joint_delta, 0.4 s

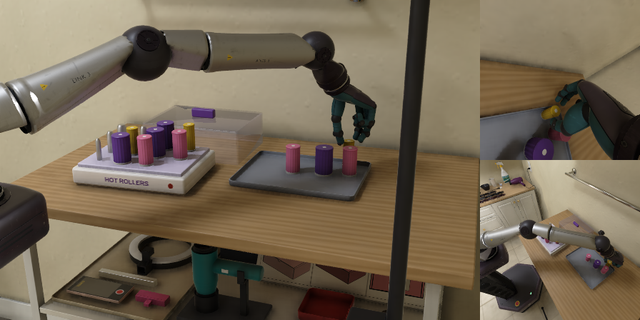R joints 36 75 -39 24 45 50 -12, 649 -536 75, 0 0 -100, 74 -67 0, 35, tips 15 22 124, 24 72 125, 7 72 125, -10 40 66, -21 39 59. Torso joints 596. Base. Camera -653 -699 488, 90 29 -34, 30 -95 -2

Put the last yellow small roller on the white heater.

R495507507519502478490499t500500500i500500500m500500500r500500500l500500500 B500500500
